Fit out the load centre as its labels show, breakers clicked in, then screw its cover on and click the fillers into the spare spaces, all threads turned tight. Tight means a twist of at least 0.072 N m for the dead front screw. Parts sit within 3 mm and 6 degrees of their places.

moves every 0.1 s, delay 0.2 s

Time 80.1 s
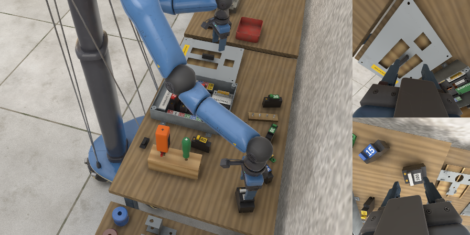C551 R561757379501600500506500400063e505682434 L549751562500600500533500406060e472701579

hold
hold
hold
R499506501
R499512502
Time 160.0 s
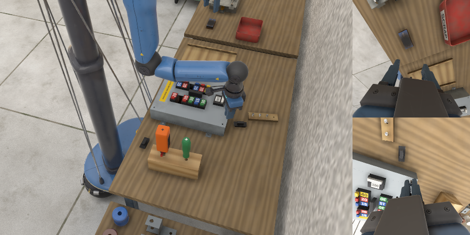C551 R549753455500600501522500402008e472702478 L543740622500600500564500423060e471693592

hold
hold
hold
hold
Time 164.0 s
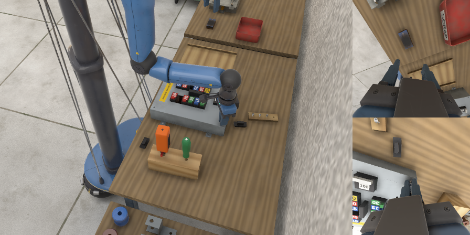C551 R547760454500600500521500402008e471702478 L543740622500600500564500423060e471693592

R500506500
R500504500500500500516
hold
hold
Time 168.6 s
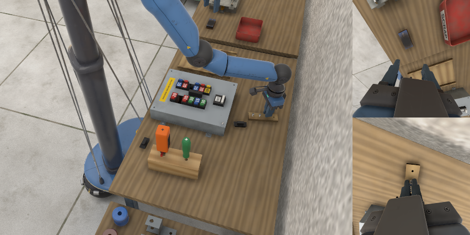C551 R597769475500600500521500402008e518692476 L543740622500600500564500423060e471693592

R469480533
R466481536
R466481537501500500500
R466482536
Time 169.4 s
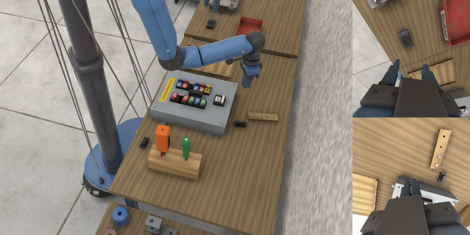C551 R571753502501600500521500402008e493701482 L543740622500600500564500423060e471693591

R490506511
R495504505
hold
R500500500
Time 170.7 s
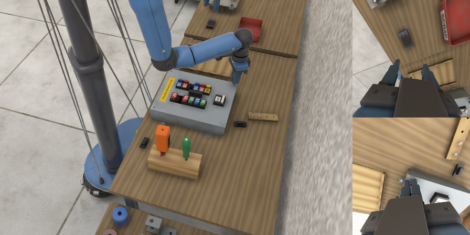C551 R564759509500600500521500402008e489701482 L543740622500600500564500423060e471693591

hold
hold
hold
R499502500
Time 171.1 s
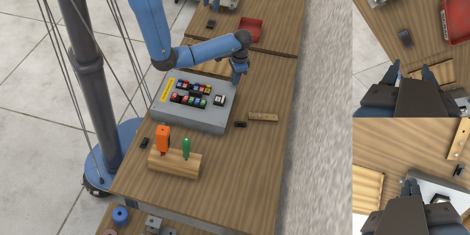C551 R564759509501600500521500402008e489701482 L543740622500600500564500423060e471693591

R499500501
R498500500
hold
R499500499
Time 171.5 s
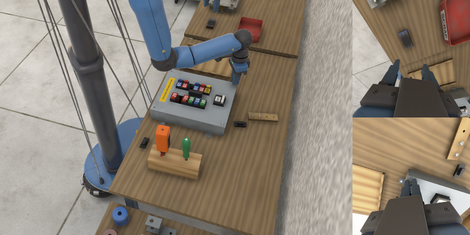C551 R564759509500600500521500402008e489701482 L543740622500600500564500423060e471693591

R501500498
R502500498
R502499499
R502499500
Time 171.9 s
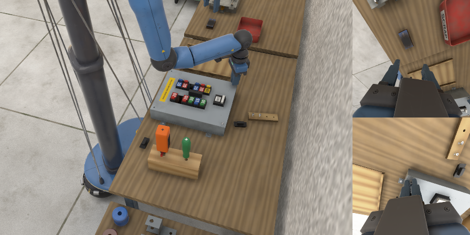C551 R564760509500600501521501402008e489701482 L543740622500600500564500423060e471693592

R503499501
R502500502
R501500502
R499500502
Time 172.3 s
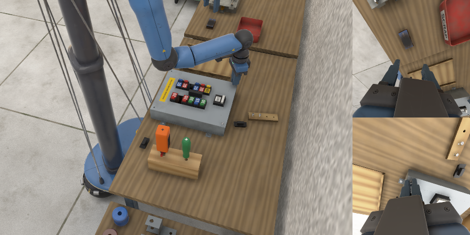C551 R565760509500600500521500402008e490701482 L543740622500600500564500423060e471693591

R498500501
R498500500
R498500499
R499500499
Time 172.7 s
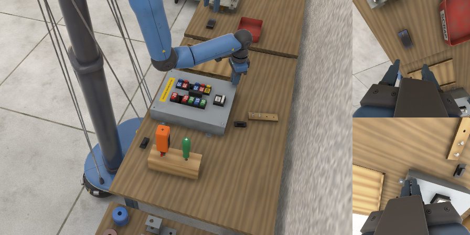C551 R564760509500600500521500402008e489701482 L544740622500600500564500423060e471693591

hold
R500501500
R501501500
hold
hold
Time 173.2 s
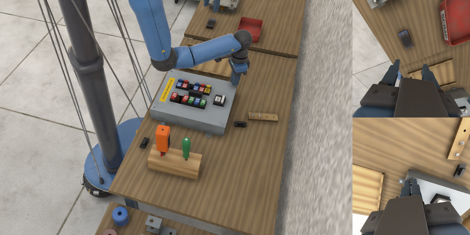C551 R564760509500600500521500402008e489701482 L543740622500600500564500423060e471693592

hold
R500504500
R500507500
R500506500
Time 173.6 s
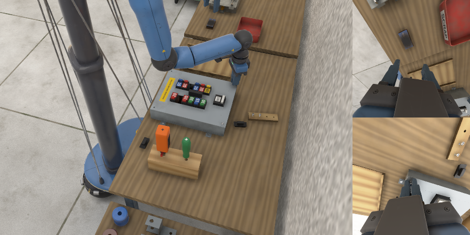C551 R564761509500600500521500402008e489701482 L543740622500600500564500423060e471693592

R500504500500499500516
hold
hold
hold
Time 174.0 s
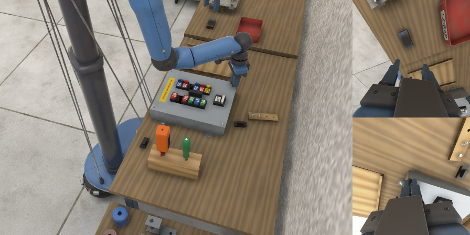C551 R564763509500600500522500402008e490701482 L543740622500600500564500423060e471693591

hold
hold
R499498499
R500493499500501500500
R501487498500502500500
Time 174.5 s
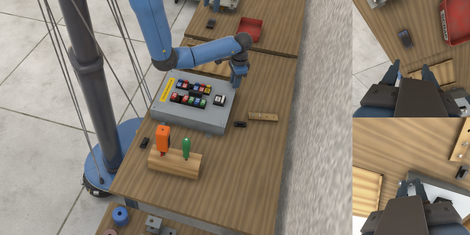C551 R565763509500600500522500402024e489701482 L543740622500600500564500423060e471693591

R507484491500504500500
R513486481500508500500
R520494472500512500500
R524503466500515500500
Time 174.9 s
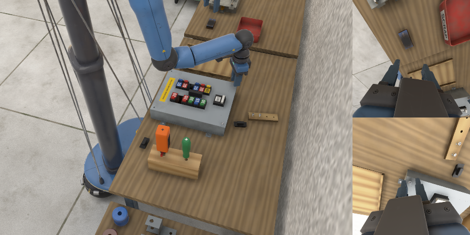C551 R567757506500600500517500401024e491701481 L543740622500600500564500423060e471693592

R526509465500516500500
R525512466499516500500
R524512467499516500500
R523511468500515499500
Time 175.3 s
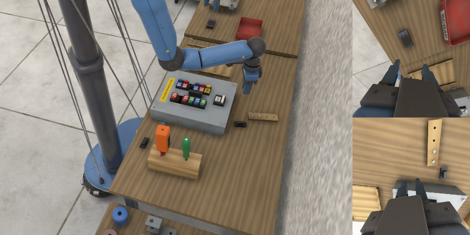C551 R577759492500600501494501400024e500699480 L543740622500600500564500423060e471693592

R520509471500512499500
R516506476499509500500
R511505484499505500500
R506506491500502500500
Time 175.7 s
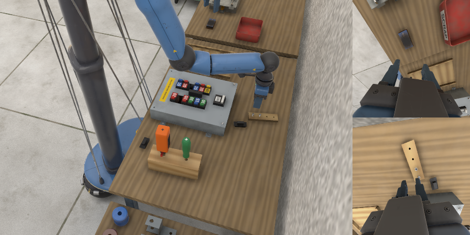C551 R587764478500600500474500404024e509696477 L543740622500600500564500423060e471693591

R502504496500501500500
hold
hold
hold
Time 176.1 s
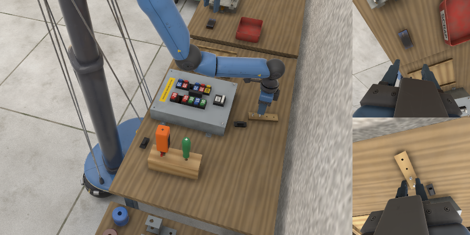C551 R589766474499600500470500405024e511695476 L543740622500600500564500423060e471693591

hold
R501504501
R501510501500500499500
R500514501
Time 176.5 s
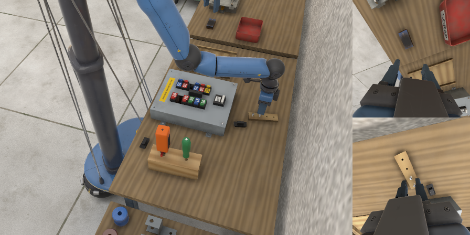C551 R589766475500600500470500405024e511695476 L543740622500600500564500423060e471693592

R500515500
R500512500
R500508500500500500476
R500505500
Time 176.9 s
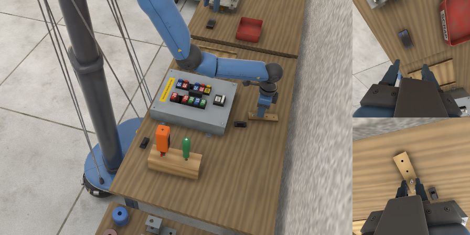C551 R590772475500600500470500405024e512695476 L543740622500600500564500423060e471693592

hold
hold
hold
R499500500
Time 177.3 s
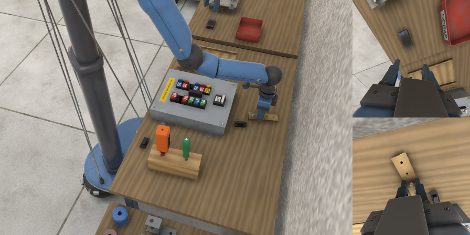C551 R590774475500600500470500405017e513695476 L543740622500600500564500423060e471693592

hold
hold
R500500500
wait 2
R500492500
R500482500
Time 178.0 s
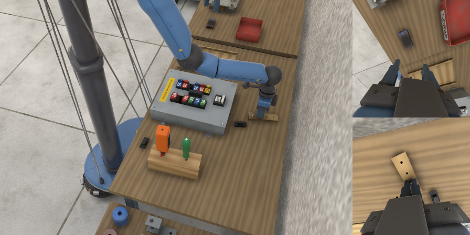C551 R590774475500600500470500405008e512695476 L543740622500600500564500423060e471693592

R498472501
R494465503
R486462509
R476463515
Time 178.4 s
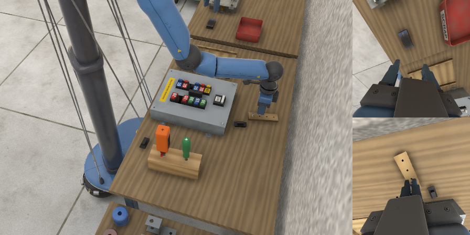C551 R589765475501600500470500405008e509696476 L543740622500600500564500423060e471693592

R466471521
R459482526
R456493528
R455500528
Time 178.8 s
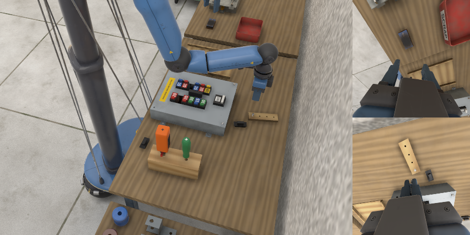C551 R577751483501600500470500405008e495700478 L543740622500600500564500423060e471693591

R455503528
R455504528
R455505527
R455505527
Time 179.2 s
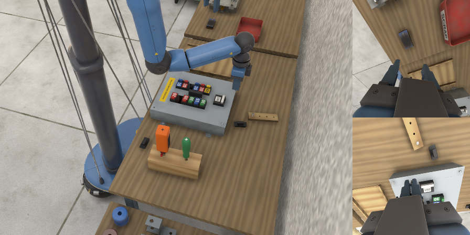C551 R558750495501600499470500405008e478702477 L543740622500600500564500423060e471693592

R455505527
R455504527
R455504528
R455504527
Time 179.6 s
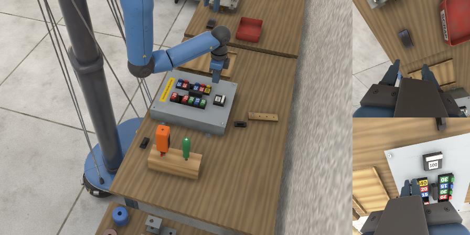C551 R537752507501600499470499405008e465701471 L543740622500600500564500423060e471693591

R455504527
R454503527
R455502526
R458501525
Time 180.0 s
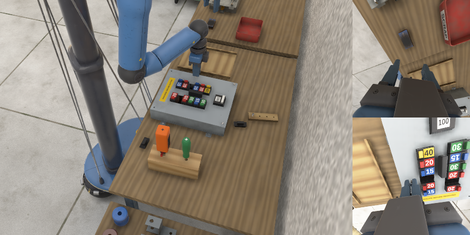C551 R517754519501600499470499405008e462700461 L543740622500600500564500423060e471693592

R463501521
R470501517
R479500512
R486500508
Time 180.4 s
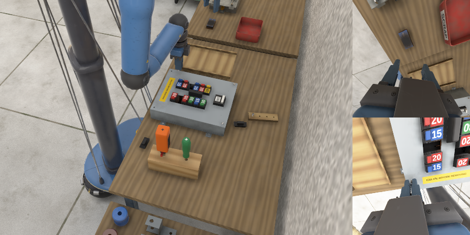C551 R500754528501600499470500405008e467699456 L543740622500600500564500423060e471693591

R493500504
hold
R500500500
hold
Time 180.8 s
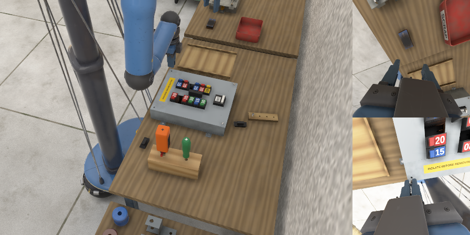C551 R495754531500600500470500405008e469700456 L543740622500600500564500423060e471693592

hold
R500503500
R500506499
R500508499
R500510499
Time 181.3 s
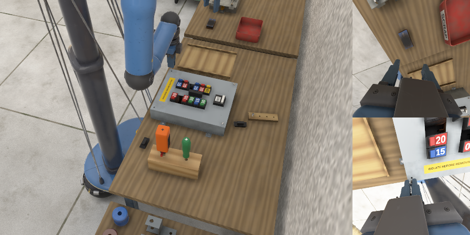C551 R495756531500600500470500405008e469700456 L543740622500600500564500423060e471693591

R500510500
R500508500501500500500
R500504500
R500501500
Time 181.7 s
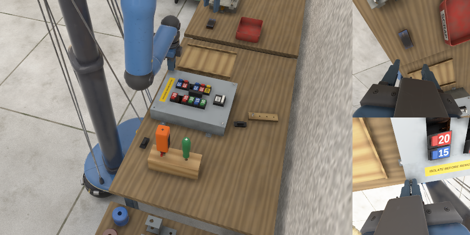C551 R495760531500600500470500405008e468699455 L543740622500600500564500423060e471693591

hold
hold
R500503500
R500507500
R500506500
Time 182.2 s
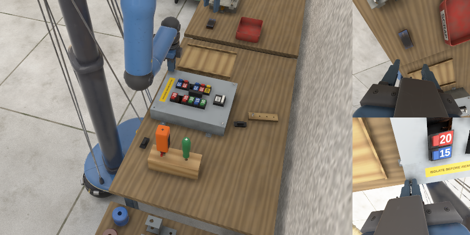C551 R495761531500600500470500405008e468699455 L543740622500600500564500423060e471693592

R500503500500500500516
R500501500
hold
R500500500
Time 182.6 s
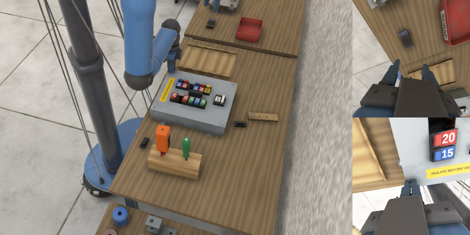C551 R495763531500600500470500405008e468699456 L543740622500600500564500423060e471693592

hold
hold
R500499500
R500494500
R500489500
